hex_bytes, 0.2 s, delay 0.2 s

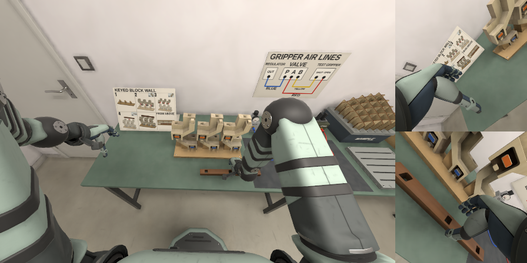R 185 668 322, 0 100 0, 1 0 100, 55, tips 13 6 104, 18 74 106, 3 73 105, -11 74 102. L -325 398 294, 0 100 0, -2 0 -100, 79, tips 13 7 104, 17 -85 105, 3 -85 106, -11 -86 102. Base. Camera 728, 0 75 67, 100 0 0

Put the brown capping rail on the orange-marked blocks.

7FE80380A8027FF80E50E800800800800800800800800800800800800800800800800800800042800800800800800800800800800800800800800800800
